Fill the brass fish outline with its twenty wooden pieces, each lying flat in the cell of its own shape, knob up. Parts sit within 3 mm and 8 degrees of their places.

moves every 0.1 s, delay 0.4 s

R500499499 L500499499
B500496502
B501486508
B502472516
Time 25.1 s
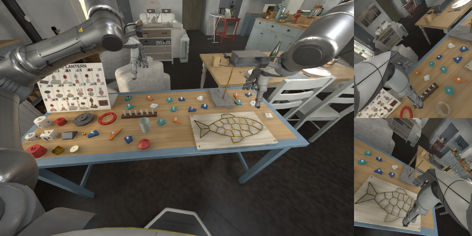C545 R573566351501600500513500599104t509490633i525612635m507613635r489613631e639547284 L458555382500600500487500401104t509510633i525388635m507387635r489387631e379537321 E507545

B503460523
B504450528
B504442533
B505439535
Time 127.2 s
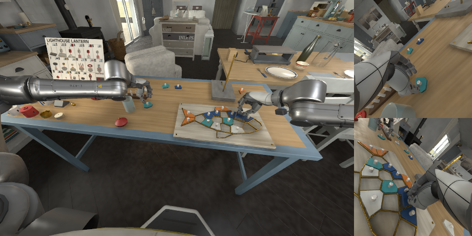C545 R580597360492598518446481582002t517540634i526557635m507560635r489547560e647525262 L455598389503600507466507406035t514475634i525424635m507423636r489457571e370540312 E507545

Rt498512496
Rt498512496
Rt498512496
Rt498512496
Rt498512496
Rt498512496
Rt498512496m500493497
R500500500t498512496
R501500500t498512496
Rt498512496
Rt498512496
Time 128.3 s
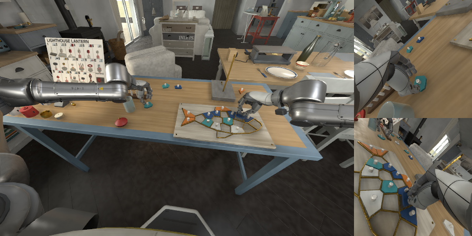C545 R580597360492598518446481582002t517540634i526557635m507560635r489547560e647525262 L455600389503600507467507406035t514475634i525424635m507423636r489457571e370541312 E507545

Rt497512496 L500499499
Rt497512496 Lt500499500i500501500m500502500
R499501498501501500500t497512496 L501504500t501496500i500504500m500505500
R498504498503502500500t497512496 L501510500t501495500i500505500m500505500
R499505498503501500500t497512496 L500512500i500505500m500506500
R500505498t497512496 L500509499t501496500i500505500m500506500
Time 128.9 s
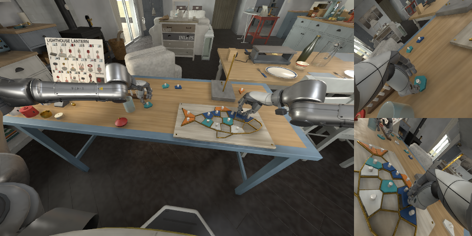C545 R580598360492598518446481582002t517540634i526557635m507560635r489547560e646525262 L455600389503600507467507406035t514475634i525424635m507423636r489457571e370541312 E507545

R500503498t497512496 L500505499t501496500i500505500m500506500
R500502498t497512496 L500502499i500505500m500506500
R501501497t497512496 L500501499t501496500i500505500m500506500
R501500496t497512496 Lt501496500i500505500m500506500
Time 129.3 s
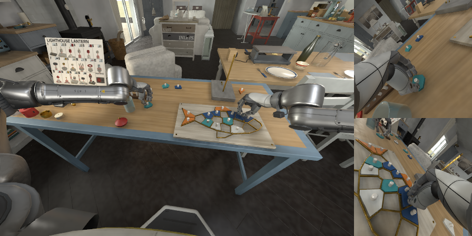C545 R580599360492598520447478582002t517540634i526557635m507560635r489547560e647528262 L455603389503600507467507406026t515471634i525429635m507429636r489457571e371543313 E507545

R500500498498500499500t497512496 Lt501496500i500505500m500506500
R499501501495500497500t497512496e493488513 Lt501496500i500506500m500506500
R498503502493500496500t497512496 Lt501496500i500506500m500500499
R498502502493500496500t497511496 Lt501495500i500506500
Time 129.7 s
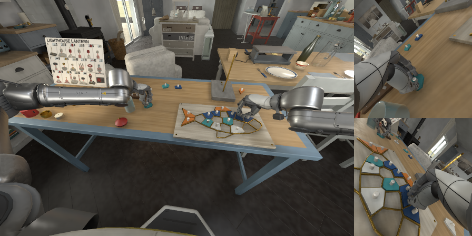C545 R580601359492598521447478582002t517540634i526557635m507560635r489547560e648529261 L455605389503600507467507406016t516467634i525435636m507436636r489457571e371544313 E507545

R499501501495500498500t497511496 Lt500499499i500502499m500504498
R499501500498500499500t497511496 L500500499t500494498i499504498m500508498r500500499
Rt497511496 Lt501489496i498505497m499510497r500500497
Rt496511496 Lt501489497m499507497
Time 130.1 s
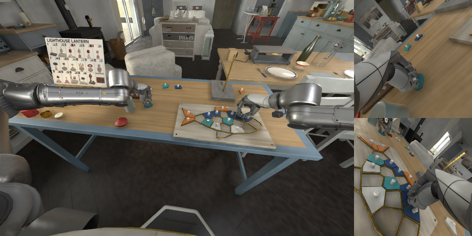C545 R580601359495599515447485583002t517541634i526557635m507560635r489547560e646525265 L455605389503600507467507406007t516463634i526441636m507440637r489457571e371544313 E507545

R500500499t497509497i499494498m499494497 Lt501489496r500500497
Rt499504499i499498499m500497499 Lt501489497r500500497
R500499499t500499500i500501500m500501500 Lt500491497m500505498r500500497
Lt500491498r500500497
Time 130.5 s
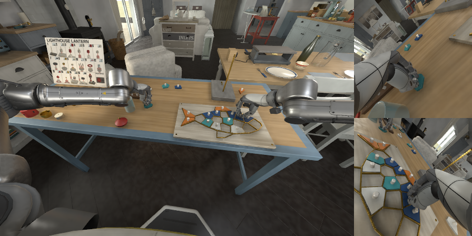C545 R580602360497599510446490584002t517541634i526557635m507560635r489547560e644523267 L455605389503600507467507406003t516462634i525443635m507442636r489457569e371544313 E507545

Rt500499500i500501500m500501500 Lt500491497r500499497
Rt500499500m500501500 L500496499t500491498r500499497
R500498499t500497500i500502500m500502500 L500492499t500491497r500499497
R500495499t499493500i500507499m500506499r500499502 L506485497500502500500t500491498r500499498
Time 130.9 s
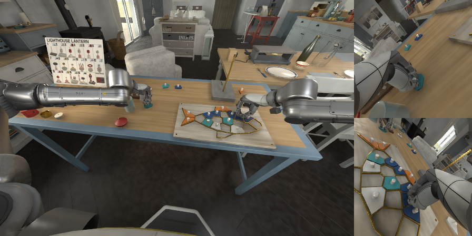C545 R580601360497599510446490584004t517540634i526559636m507561636r489547560e644523267 L455605389503600507467507406003t517462634i525443635m506442636r489456565e371544313 E507545

R500491499t498488500i500514499m500511499r500498505 L514480494500505501500t500490497i499504499r500499498
R504485502t498488501i499515500m500512500r500499506 L525478490499508501500t500491497r500498499e510487510
R509481507500499500500t498491500r500499506 L535480487498511501500t500491497e516486515
R517483513t499496500r500499505 L546482483498514502500t500491497
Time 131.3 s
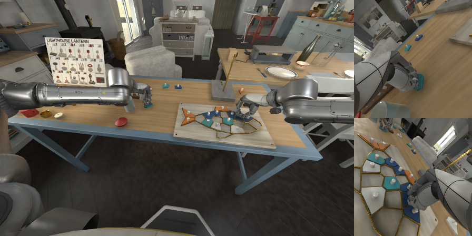C545 R580601360497599510446490584008t517538634i526560636m507563636r489547560e644522267 L455603389503600507466507406003t517462634i525443635m507442636r489455562e371543313 E507545

R525488519499498500500t500499500i500501500r500498504 L554484480498516502500t500491497
R533493525499497500500r500499503 L559487479498517501500t500491497
R538495529499497499500 L559492479498518501500t500490497i499505498
R541497531499497499500 L559496479498518501500t500489497e541496526
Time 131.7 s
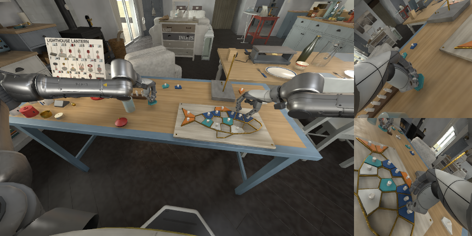C545 R583595362497599510446490583034t514525634i525576635m507576635r489545567e643518266 L468595384502600505454505412003t517462634i525442636m507442636r489453560e378538319 E507545

R541499532499497499500 L560498478498518500500t500488496m500506497e544498525
R541499531499497499500 L560499477498518500500t500486496i499506498m500507497e546499523
R540499531500497499500 L559499478498518500500t500487496
R537500528500497500500 L559499478498518500500t500487496
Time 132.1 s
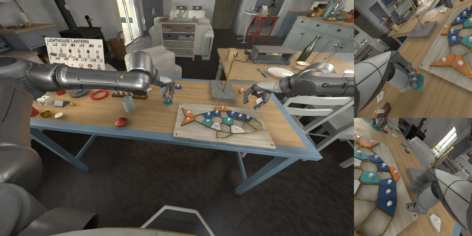C545 R598593373497600508442491581035t514525634i525576635m507576635r489544571e641518272 L493591375500600501432501427003t517462634i525443635m507442636r489453560e393536330 E507545

R533501525500498500500 L559499478497517500500t500487495i498506497
R526504520500498499500 L554499480497516499500t500487495
R520507515 L547498482498515499500t500487495
R512510509e488513520 L537500485499512499500t500487496e536499506
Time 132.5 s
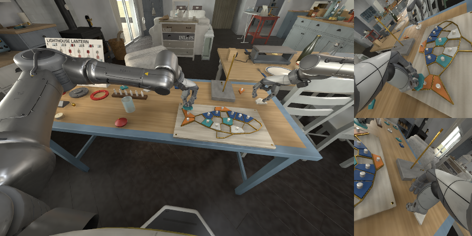C546 R613593386496600507439492579035t514525634i525576635m507576635r489544571e639524279 L516591367498600499417498445003t517461634i526443636m507442636r489453560e408535337 E507545

R507511505500500499500e490510515 L528503488499509499500t500487496e529502503
R503509502 L518506492499505499500t500487496
R500506500 L510509495500503499500t499489496i498505498
R498502499 L504511497t499492497i499504499m499506497
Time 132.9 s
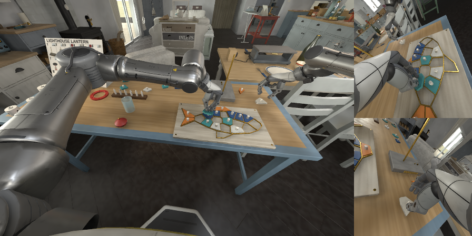C546 R626596395495600506436492577035t514525634i525576635m507576635r489544571e632533291 L542591358497600495405495469003t517461634i526443635m507442636r489453560e432535343 E507545

L500510499t499492497
L498507500t499491498
L498505500t499491498m500505498
Lt499491497
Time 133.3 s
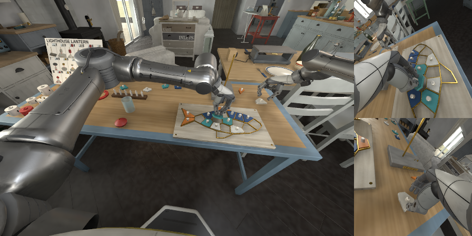C546 R628600397496600506436493576035t514525634i525576635m507576635r489544571e631535293 L549594355497600494403495476003t517461634i526443635m507442636r489453560e438537343 E507545

L499500499t499491497
Lt499491497
Lt499491497
Lt499491497
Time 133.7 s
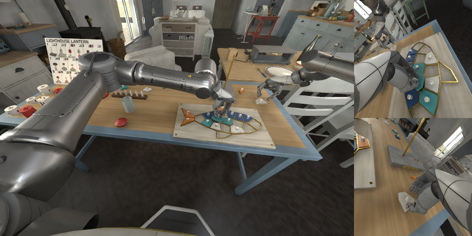C546 R628600397496600506436493577035t514525634i525576635m507576635r489544571e632535293 L549598355497600494403496477003t517462634i526443635m507442636r489453560e438540344 E507545

Lt499491497
Lt499491497
R498498499 L498499499t499491497
Lt499491497
Lt499491497
Lt499491497
Lt499491497
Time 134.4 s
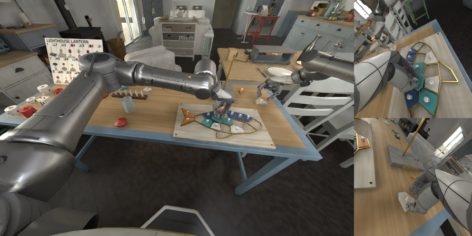C546 R628600397496600506436493577035t514525634i525576635m507576635r489544571e632535293 L549598355497600494403496477003t517462634i526443635m507442636r489453560e438540344 E507545

R498501499t500503500i500498500m500497500 L500499499500499500500t499491497
R498506499t501505500i500496500m500495500 L501499500502495501500t499491497
R498510500t501505500i500496500m500495500 L501501500503493502500t499491497
R498510500t501505500i500495500m500495500 L500502499t499491497
R498506500t501504500i500495500m500495500 L499503499t499491497
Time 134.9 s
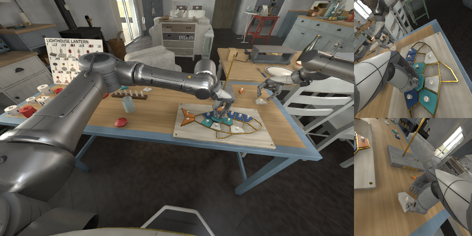C546 R627600397496600506436493577035t514525634i525576635m507576635r489544571e632535293 L549598355497600494403496476003t517462634i526443635m507442636r489453560e438540344 E507545

R498503499t501504500m500495500 L498504499t499491497
Rt501504500i500495500m500495500 L499504499t499491497
Rt501504500i500495500m500495500 L500502499t499491497
R499499499t501504500i500495500m500495500 L501501500t499491497
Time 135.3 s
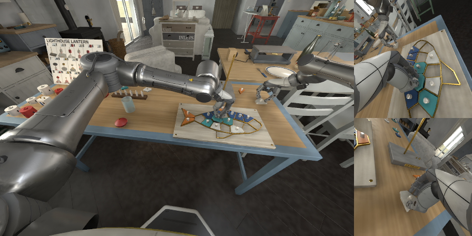C546 R627605397496600506436493577023t515531634i525571635m507570635r489544571e631537293 L549599355496600497405495470003t517462634i526443635m507442636r489453560e439540344 E507545

Rt501504500i500495500m500495500 L502500501t499491497
Rt501504500i500495500m500495500 L501500501501500499500t499491497
Rt501504500i500495500m500495500 L499501499503500497500t499491497
Rt500499500i500495500m500500499 L497502498505500494500t499488497
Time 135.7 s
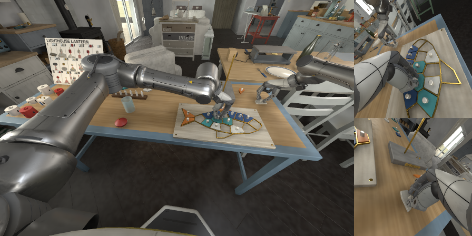C546 R627605397496600506436493577012t516536634i525565635m507564635r489544571e631538294 L550600355496600497405495470003t517462634i526443635m507442636r489453560e439541344 E507545

Rt500503499i500499499m500498498 L496503498505500493500t499487496i498504498m499505497
Rt501509497i499497498m500496497r500500499 L496502498504500494500t500486496i498505498m499506497
Rt501512496i499497498m500494498r500500497 Lt499486496
Rt501511497 L498500499501500499500t499486496
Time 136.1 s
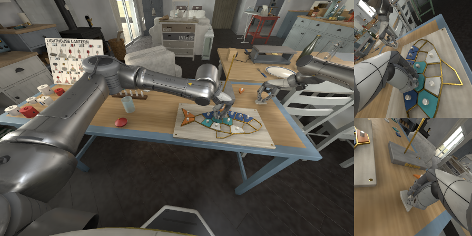C545 R627605397496600506436493577006t516538635i526559636m507560636r489544571e631538294 L550601356500600500405500470003t516462634i526444635m507443636r489453560e437544344 E507545

Rt501510497r500500497 L499500499t499488496i499505498
Rt501509498i499495499r500500497 Lt499487496i499506498
Rt501509497r500500497 Lt499492497i499504498m500504498
Lt500499500i499500500m500501500
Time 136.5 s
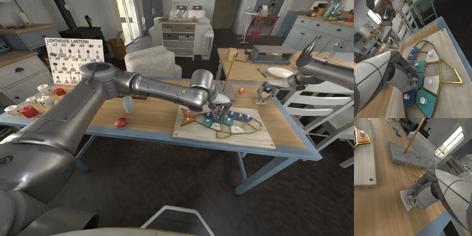C546 R627605397496600506436493577004t517539634i526559635m507559635r489544569e631538294 L550602355505600504405506470003t517461634i525443635m506443636r489453560e434547344 E507545

Rt501510497i499496498r500501497 L499499499t500501500i500499500m500499500e502497501
Li500499500
L499499500t500501500i500499500m500499500
Rt501509497m499495498r500501497 L499498500i500499500m500499500
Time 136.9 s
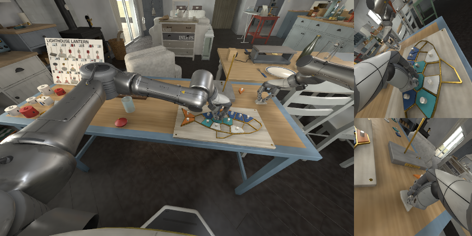C546 R627605397496600506436493577004t517539634i526559636m507559635r489544565e631538294 L550602355505600504405506470003t517462634i525443635m506442636r489453560e434547344 E507545

R499497499 L499496499t499504500i500496500m500495500
R498494499 L499493499t499508500i500488500m500488499r500502504
R496488497t501509498r500501499 L498488501500499500500t498511500i500486500m500485499r500503507
R492481491500498500500e502489495 L494482508500496500500t498511500i500487500m500487500r500503507
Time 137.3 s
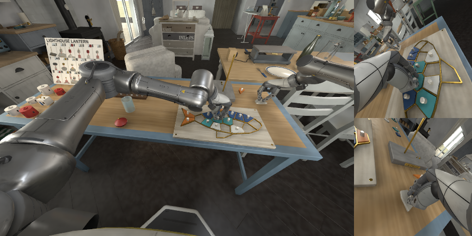C546 R627605397496600506436493577004t517539634i526559635m507559635r489545563e631538294 L550602355505600504405506470006t516463634i526441636m506441636r489453560e434546344 E507545

R487478482501497501500e509485487 L488481516500491500500t499506500r500501506
R480478473501495502500t501510497e513483478 L482485526500486500500t500502500r500500504
R474481465500494502500 L478490535500482500500t500499500r500500503
R468483457500493502500t501511496i498494498m500494497 L473494545500478500500
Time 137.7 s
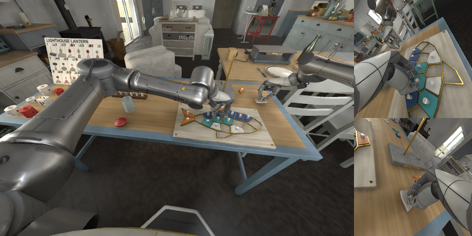C546 R626601396496600506435493576003t517540634i526559635m507559635r489546560e632535292 L549597357505600504406506468031t515474634i526427635m506426635r489456567e433543343 E507545

R464486451501491503500t501512496m500493497 L469497550500475500500
R462490449501491504500t501513495e514489465 L467498551500474499500e492501499
R461493449501491504500t501513495i499493497e511490468 L467499551500474499500
R462495450501491503500t501513495e509493471 L468499552500474500500
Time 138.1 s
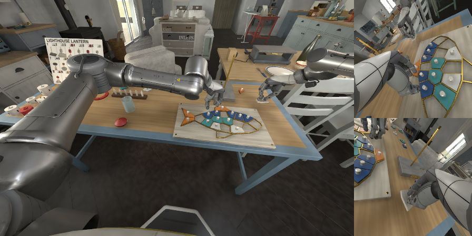C546 R615593382493600507429490570003t517540634i526559635m507559636r489546560e640527278 L540592372504600505417506444036t514475634i526424635m506424636r489457571e428541343 E507545

R464498452500491503500t501513496e507496475 L468499552501474501500
R467500456500491503500t501513496i498494498 L469499551501474500500
R471501462500492503500t501513495 L468499552501473500500
R477502471500494503500t501513495 L468500552502473500500
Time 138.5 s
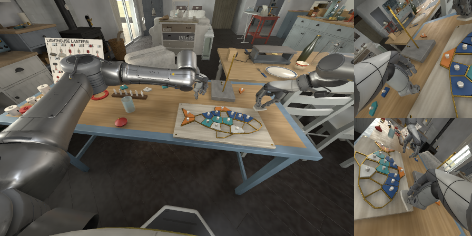C545 R599590361489599509421485560002t517540634i526559635m507559636r489546560e646522262 L526592395503600504445505417035t514475634i526424635m506424636r489457571e425541343 E507545

R483505479500496502500t501513496 L469501550502475500500
R488509486t500511497i499494498m499494497 L472503544502477500500e524503502
R493510492500499501500t500508497i499496498m499495497e500502503 L476504537502480501500
R497510496500499501500t500508497 L482506529502485501500
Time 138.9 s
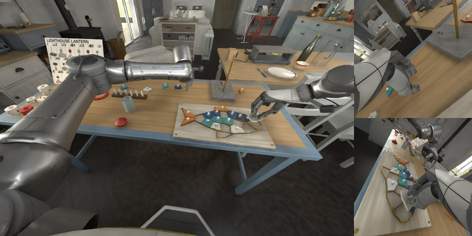C545 R587591345484598509416482551003t517540634i526559635m507559636r489546560e648521253 L513592418501600505481505402035t514475634i526424635m506424636r489457571e430542343 E507545

R498508498t500509497m500495498 L487509521502489500500
R498507499t500509497i499496499m500496498 L491514513501493500500
R499503499t500509497 L495513506501496500500
R499500499t500509497 L498510501
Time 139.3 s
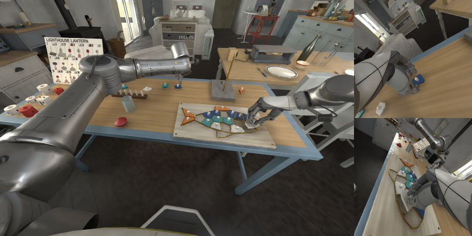C546 R584594341483598509415481549003t517540634i526559635m506559635r489546560e648521251 L503593433500600506508506400035t514475634i526424635m506424636r489457571e437543344 E507545

Rt500509497 L499505499
Rt500509497 L499502498
Rt500509497
Rt500509497
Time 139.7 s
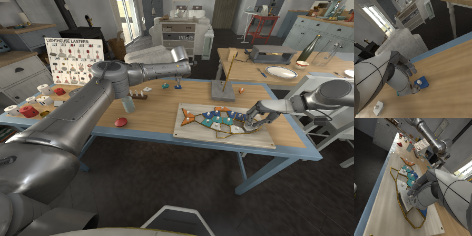C546 R584597341482598508415481549003t517540634i526559635m506559635r489546560e648522252 L500599439499600506517506402035t514475634i526424635m506424636r489457571e443546344 E507545

Rt500509497 L499499499
Rt500509497
Rt500509497
Rt500509497
Rt500509497
R499500499t499509497 L499501499t501496500i500503500m501504500
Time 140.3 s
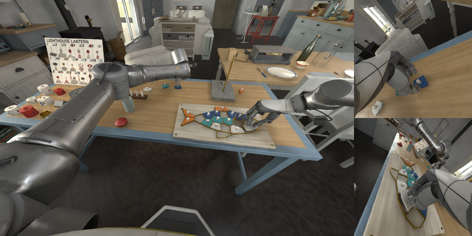C546 R584597341483598508415481549003t517540634i526559635m506559635r489546560e648522252 L500600439499600507517507402035t514475634i526424635m506424636r489457571e443548344 E507545

R500503500500502501500t499509497 L500507499t501494500i500505500m501506500
R500505500500503501500t499509497 L500511499i500505500
R499505500t499509497 L500510499t501495500i500505500m500506500
R499504499t499509497 L499506499t501496500i500505500m500506500
R500502498t499509497 L499504499t501496500i500505500m500506500
R501500498t499509497 Lt501496500i500505500m500506499
R502499498t499508497 L498500499t501496500i500505500m500506499
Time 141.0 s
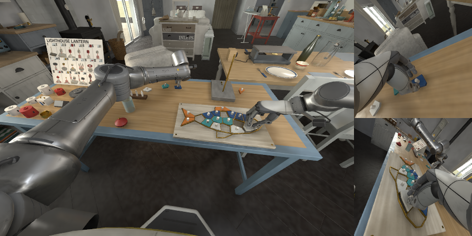C545 R584599341482598509416480551003t517540634i526559635m506559635r489546560e648523252 L500603439499600507517507402026t515470634i526428635m507429636r489457571e444549344 E507545

R501500499500500499500t499508497i498495498 Lt501496500i500505500m500506500
R498501500499500496500t499508497 Lt501495500i500506500m500505500
R496503500497500493500t499508498 L499499499t500501500i500506500m500499500
R496503500497500492500t499508498i499495498 Lt500497499i499502499m500501499
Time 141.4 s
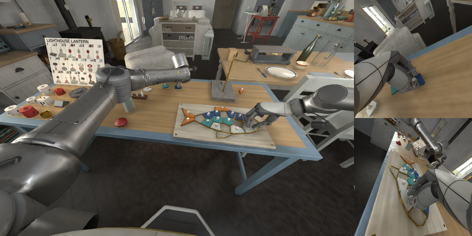C546 R584600341482598509417480551003t517540634i526559635m506559635r489546560e648523252 L501605439499600507517507402015t516465634i526434636m507436636r489457571e444551344 E507545

R496501501498500493500t499508498 Lt501491497i499503498m499503498r500500499
Rt499508497 Lt501487496i499503498m499506498r500500497
Rt499508497 Lt501490497i499503499m499504499
Rt499509497 Lt501489497i499505498r500500497
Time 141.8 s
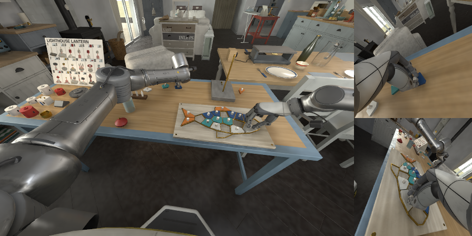C545 R585601341487599507416485552003t517540633i525559635m506559635r489546560e648522254 L501605439499600507517507402007t516463635i526439636m507441636r489457571e444551344 E507545

Rt499508498m500496499 Lt500492498m500503499r500500497
Rt498508498 Lt500492498i499506498m500504498r500500497
Rt499507498i499496499 Lt500493498i498507498r500500497
Rt499503499i500498499m500499499 Lt500492498r500499497
